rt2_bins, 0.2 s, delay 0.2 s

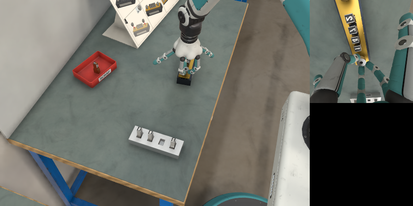R 484 -370 923, 0 0 -100, -51 86 0, 23, tips 0 -18 148, 112 -36 130, 12 16 147, -11 16 147, -113 -37 129. Base. Camera 305 443 1783, 21 -57 -80, -94 -35 0

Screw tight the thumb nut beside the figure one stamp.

0 128 128 128 128 128 107 244 128 129 127 128 128 128 128 128 128 128 127 128 128 128 128 128 128 128
